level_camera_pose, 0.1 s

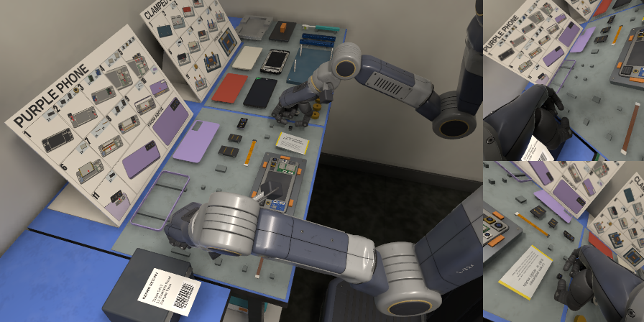R 123 622 761, 0 100 0, -95 0 30, 9, tips 17 29 107, 18 64 108, 7 43 74, -10 40 66, -21 39 60. L -85 565 347, 0 100 0, 64 0 -77, 7, tips 18 -31 107, 18 -63 108, 6 -44 74, -10 -40 66, -21 -39 60. Base. Camera 636, -2 71 71, 100 3 0
R531656440500600500405500530009t500500500i500500500m500500500r500500500l500500500 L479641337500600500564500423007t500500500i500500500m500500500r500500500l500500500 B500500500

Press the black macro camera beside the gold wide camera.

R531656440500600500405500530010t500501500l499500499 L479641337500600500564500423006t500500499
